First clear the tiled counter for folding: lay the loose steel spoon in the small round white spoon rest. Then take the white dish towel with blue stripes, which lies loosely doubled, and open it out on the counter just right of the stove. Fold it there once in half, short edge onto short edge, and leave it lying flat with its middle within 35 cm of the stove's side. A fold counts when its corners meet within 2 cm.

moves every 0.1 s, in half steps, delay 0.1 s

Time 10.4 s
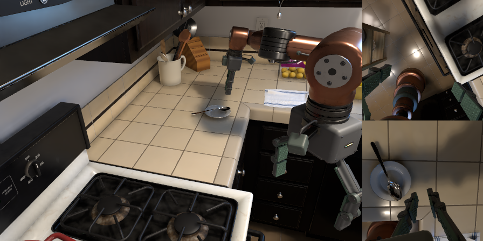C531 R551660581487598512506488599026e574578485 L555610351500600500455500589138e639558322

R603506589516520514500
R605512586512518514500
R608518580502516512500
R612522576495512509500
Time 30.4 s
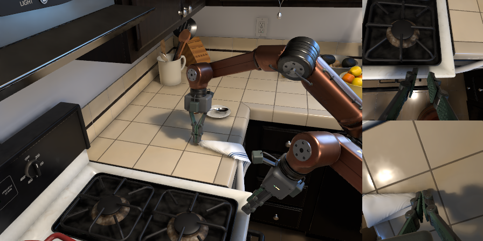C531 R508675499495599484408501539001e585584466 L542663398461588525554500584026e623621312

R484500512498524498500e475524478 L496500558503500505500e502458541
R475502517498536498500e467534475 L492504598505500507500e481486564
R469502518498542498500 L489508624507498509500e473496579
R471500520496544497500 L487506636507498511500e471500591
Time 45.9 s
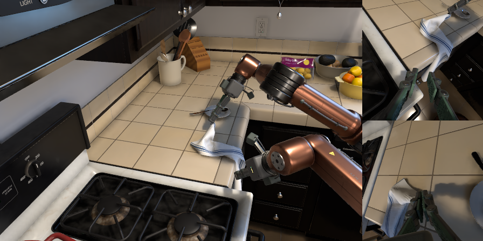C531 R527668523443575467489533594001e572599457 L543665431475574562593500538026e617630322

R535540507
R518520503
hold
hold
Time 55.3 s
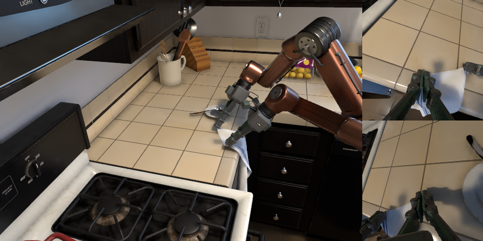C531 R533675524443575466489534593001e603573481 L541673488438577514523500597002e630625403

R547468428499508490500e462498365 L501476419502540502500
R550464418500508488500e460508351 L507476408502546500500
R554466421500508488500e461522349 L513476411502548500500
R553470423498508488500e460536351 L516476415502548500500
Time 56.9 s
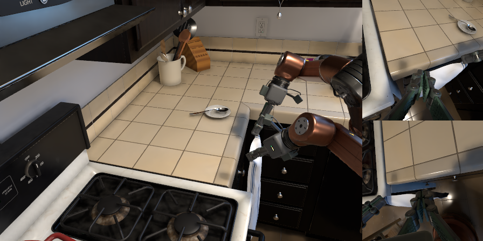C531 R564659484458587475517535592001e605580415 L553660448459573555580500560002e619616330

hold
hold
hold
hold
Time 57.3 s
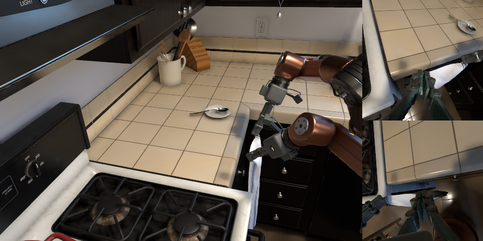C531 R564659484458587474517535592001e605580415 L553660448459573555580500560002e619616330

hold
hold
hold
hold
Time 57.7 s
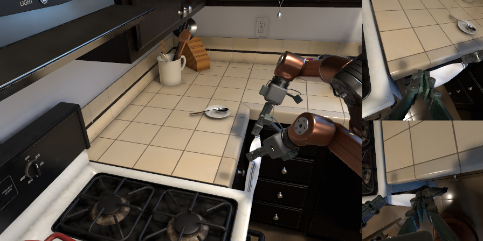C531 R564659484458587474517535592001e605580415 L553660448459573555580500560002e619616331

hold
hold
hold
hold
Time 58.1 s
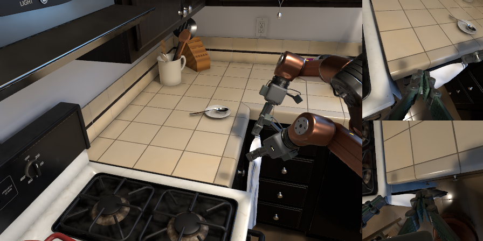C531 R564659484458587474517535592001e605580415 L553660448459573555580500560002e619616331

hold
hold
hold
hold
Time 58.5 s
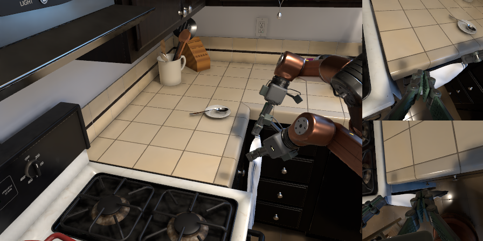C531 R564659484458587474517535592001e605580415 L553660448459573555580500560002e619616331

hold
hold
hold
hold
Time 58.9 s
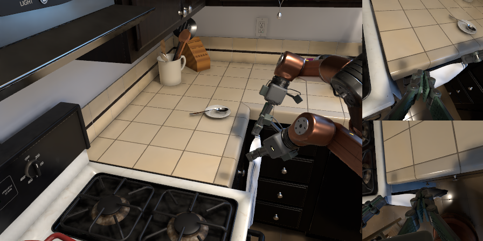C531 R564659484458587474517535592001e605580415 L553660448459573555580500560002e619616331

R475508509 L475510507502496500500
R447518517502502498500 L447520517502492502500
R415530526504502499500 L417532527504490503500
R399538532504502499500e436536523 L402538535503488505500
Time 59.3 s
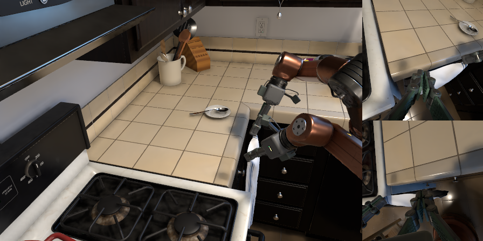C531 R561660485458587475517535592001e602581416 L550661448458573554579500562002e618618333

R392538533506502499500e436538527 L394538536505486505500e477538574
R392536535508504499500e438542526 L394536536507484507500
R388534535510504499500e439548520 L390534537509484509500
R388532535510504499500e441550520 L390536535510484514500
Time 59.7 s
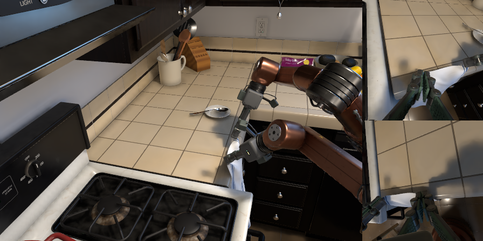C531 R543666490460589478518531593001e591588420 L533667454453570553574499567002e614624345

R386530534510504499500e442550522 L390532537512486514500
R388528535510506499500e446550525 L392532535512486514500
R397526532510506499500 L398528534510486514500
R411524528510504499500 L411524528509488511514
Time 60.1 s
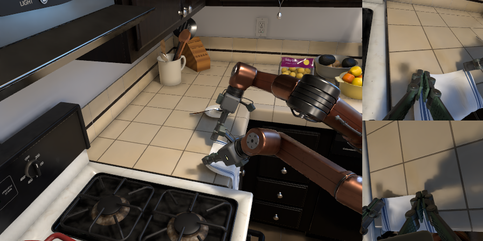C531 R524672496461591484521526594001e581596424 L514673461445564553569499573002e612633360

R441514518 L441512518507490509500
R472504510504502501500 L471502508505494507530
R494498501 L492496503
L501490496500500502500
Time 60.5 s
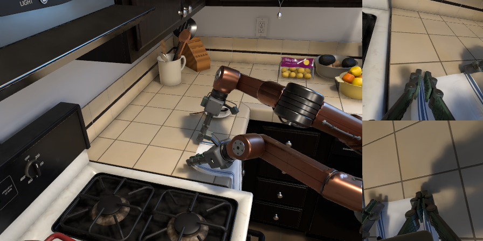C531 R512675500462592488522521595001e576602427 L503677465439559552565499576013e613641373

L506482483500504500500
R496500501502500502500 L511470463500510500500
R471498506503502507500 L513468433500520500500
R441498514508502513500 L515470411498532498500
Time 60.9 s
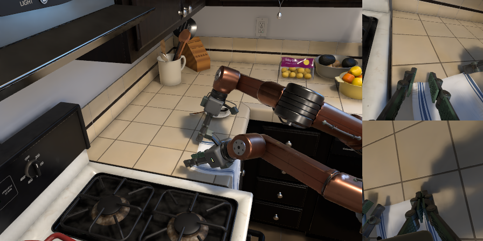C531 R512675500461592489523521595001e576602427 L503674462439559553566500575032e612640369

R412500524512504518500 L524476402497538495500e490498398
R395504530513504522500 L538478402495540495497e497498395
R387502530513504524500 L564478406493536495500e502490383
R385500530515504524500 L583478411491532493495e511486380
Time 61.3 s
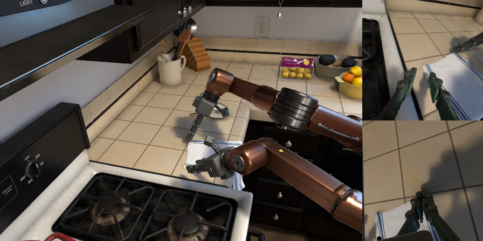C531 R499676503454589494523518596001e572606429 L506670447451561562579500562032e610639352

R383500530514504526500 L597480415489528492500
R382500532514504526500 L598480419489524492500
R382500532514504526500 L591484428489522492500
R384500532516506527500 L577486440491518493500
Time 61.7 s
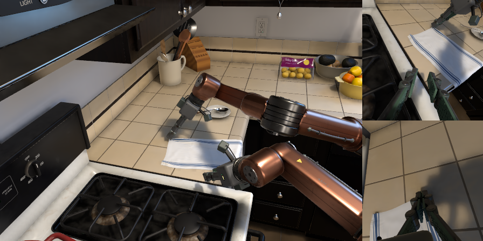C531 R479676509442582501522514597001e567614433 L520667432463565566587501548027e613637331

R383502530517508525500 L552490463493514495500
R383502530517508525500 L527496482
R383502530515508524500
R384502532515510524500
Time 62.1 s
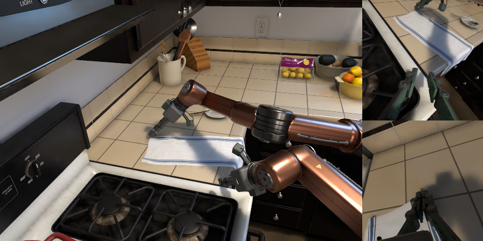C531 R459676514433573511524508597001e562624438 L530665424470569566591501541027e616636321

R384502532517510525500
R385502530517510525500
R393502527515508522500
R408502523513506520500
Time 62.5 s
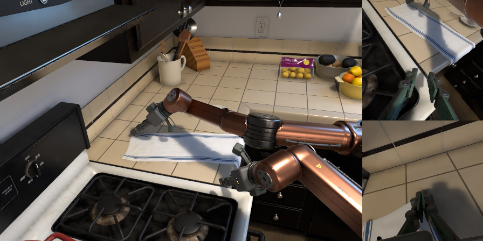C531 R440677519425563520528503596001e557635447 L531665424471569566591500541027e615636321

R439500516
R471498506505502509500 L502498498
R492496501
hold
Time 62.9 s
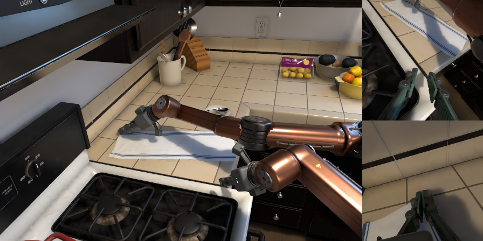C531 R427678522421555526531500595001e555643456 L531665425471569566591500541027e615636322

R500498500
hold
hold
hold
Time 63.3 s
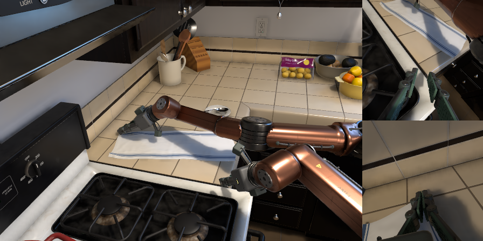C531 R427678522420554526531500595001e555643456 L531665424471569566591500541028e615636321

hold
R500498500
R494502501
R487506504
R483506506
R485506504500500500511
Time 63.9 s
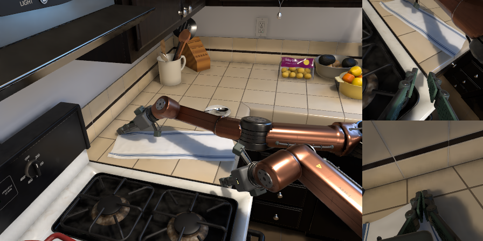C531 R426678522420554526531500595001e555644458 L531665424471569566591500541027e615636321

R489506507
R496506512500500498521
R500506516
R501506518500500498524
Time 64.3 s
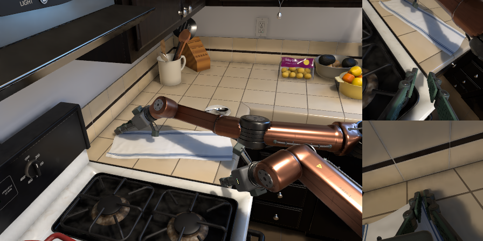C531 R424678523420554526531500595012e555645462 L531665424471569566591500541027e615636321

R503508521
R502508516
R501508510
R503504507
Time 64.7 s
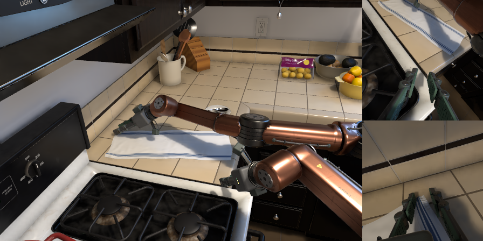C531 R425678526420554526531500595036e556646465 L531665424471569566591500541027e615636321

R516484502499500494500
R533460497500498488500
R564442489505486478500
R596436481515470468500
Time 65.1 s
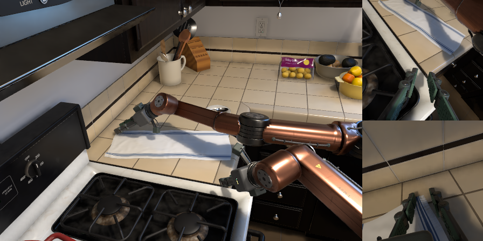C531 R426676527421556526531500595036e556643464 L530665425471569566591500541027e615636321

R618446480524458461500
R630458480528452458500
R634468481529450456500
R636468481529448454500e526428459
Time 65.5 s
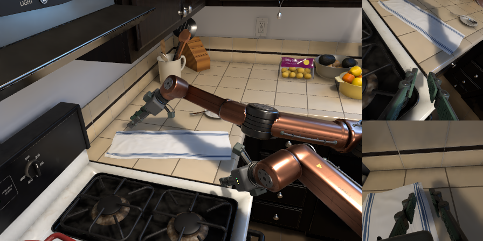C531 R443667524429568518510485598036e558629454 L531665424471569566591500540027e615636321

R637468485529448454500
R637472487529448454500
R628476492526444459500
R618480494521440467496
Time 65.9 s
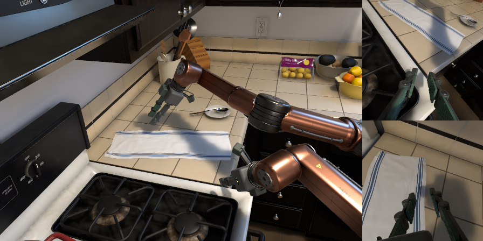C531 R466662522444582512476470592036e562618447 L531665424471569566591500541027e615636321

R601482498514434476500
R589486500506430483495
R580490503502426486500
R576492503500424488500
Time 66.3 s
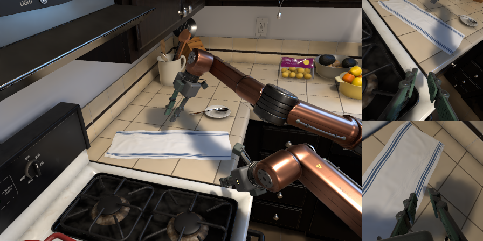C531 R484658521454589502440467573031e566610447 L531665424471569566591500540027e615636321

R576492505500424488500
R576490507499426490495
R576490507499428490500
R570490508499434492500
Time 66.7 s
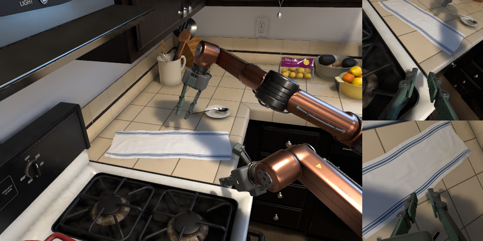C531 R497657522464592484413472540027e569604457 L531665424471569566591500541027e615636321

R550494505499452494500
hold
hold
hold
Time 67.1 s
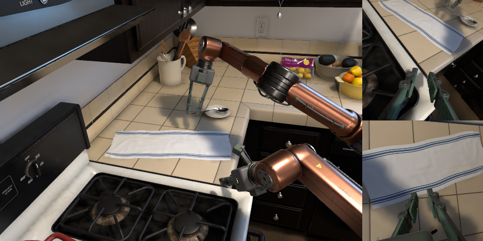C531 R506656523473593474404476512026e571601464 L531665424471569566591500541027e615636321

hold
hold
L490502529502492500500e495490523
L475506559504484503500e489486547
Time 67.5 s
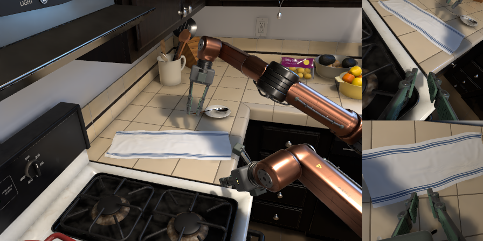C531 R506656523474593474404476511026e571601465 L531665425471569566591500541027e615636321

L463510594506476503500e483484576
L454510611507472505500e481490594
L449512618507470505500e485490609
R496500497 L448510622509468507500e487494619
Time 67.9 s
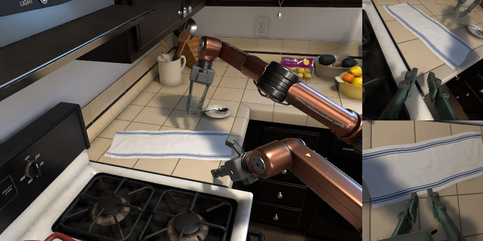C531 R506656523474593474404476511026e571601465 L524667440461567563585500552027e613634332

R476514497500498498500 L450512622509468507500e494498626
R448532495499498496500 L451516620509468507500e499506637
R416554492497496493500 L452522610507470509500
R400566492 L457526601507472509500
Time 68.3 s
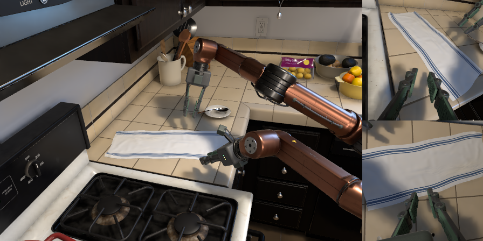C531 R501659522476593473403478510026e570603466 L516669460449563558575499567027e612633353

R402572492497496495500 L463530592507474509500
R418570496 L468532580507476509500
R445564500498500500500 L477536559505482507500
R469552502 L486536538
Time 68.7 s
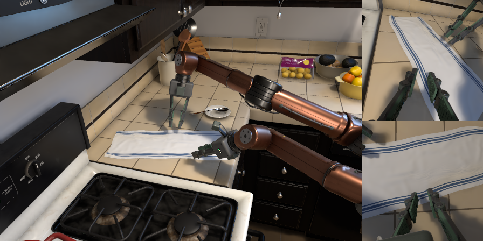C531 R485672521480594471402481508026e565617479 L509675475438559552564500577027e614638375

R488532500 L492524517
R496512497500500502500 L497512504502498502500
L500512502500498500497
hold
